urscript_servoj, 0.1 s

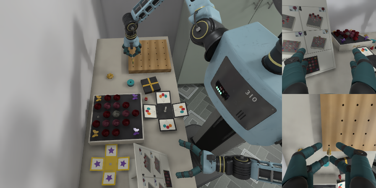R joints 34 115 -75 108 -83 50 15, 244 -574 892, -3 -7 -100, -94 34 0, 33, tips 18 -24 131, 19 25 131, -19 7 126, -19 -7 126. L joints -56 28 -24 131 -144 -5 -130, 275 63 886, 80 -54 -26, -56 -83 0, 112, tips 19 66 131, 19 -66 131, -19 -66 131, -19 66 131. Torso joints 741. Base. Camera 483 142 1642, -20 -49 -85, -92 39 -1
servoj([0.5914, 2.0061, -1.3099, 1.8799, -1.4526, 0.8666, 0.2560]) # right
rq_move(180) # right
set_thumb([0.018, -0.024, 0.131]) # right
set_index([0.019, 0.025, 0.131]) # right
set_middle([-0.019, 0.007, 0.126]) # right
set_ring([-0.019, -0.007, 0.126]) # right
servoj([-0.9730, 0.4952, -0.4155, 2.2857, -2.5097, -0.0938, -2.2771]) # left
rq_move(0) # left
set_thumb([0.019, 0.066, 0.131]) # left
set_index([0.019, -0.066, 0.131]) # left
set_middle([-0.019, -0.066, 0.131]) # left
set_ring([-0.019, 0.066, 0.131]) # left
set_torso([0.741])
set_base([0.000, 0.000, 0.0000])

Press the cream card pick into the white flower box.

servoj([0.5950, 2.0142, -1.3033, 1.8821, -1.4422, 0.8774, 0.2475]) # right
rq_move(179) # right
set_middle([-0.019, 0.001, 0.122]) # right
set_ring([-0.019, -0.001, 0.122]) # right
servoj([-0.9729, 0.4939, -0.4158, 2.2858, -2.5102, -0.0927, -2.2778]) # left
set_base([0.000, 0.000, 0.0001])
